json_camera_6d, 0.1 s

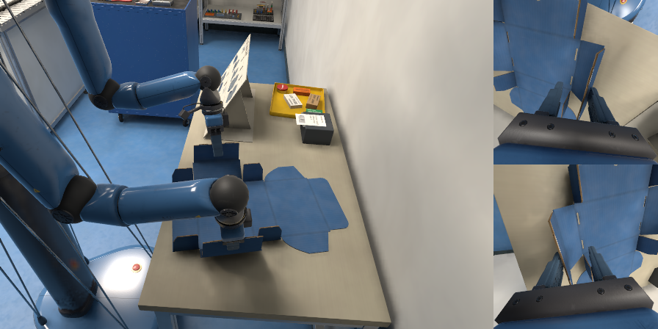R -38 173 820, -2 51 86, -15 -85 51, 49. L -95 -50 1065, 8 89 45, -18 -43 89, 49. Base. Camera 1677, 6 -74 -67
{"right": {"position": [-0.038, 0.173, 0.820], "rotation": [-0.989, 0.114, -0.094, -0.146, -0.850, 0.506], "gripper": 0.049}, "left": {"position": [-0.095, -0.050, 1.065], "rotation": [-0.980, 0.151, -0.131, -0.185, -0.427, 0.885], "gripper": 0.049}, "base": [0.000, 0.000, 0.000]}

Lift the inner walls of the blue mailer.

{"right": {"position": [-0.046, 0.131, 0.851], "rotation": [-0.988, 0.132, -0.083, -0.156, -0.824, 0.544], "gripper": 0.048}, "left": {"position": [-0.084, -0.023, 1.020], "rotation": [-0.978, 0.167, -0.123, -0.188, -0.464, 0.865], "gripper": 0.048}, "base": [0.000, 0.000, 0.000]}
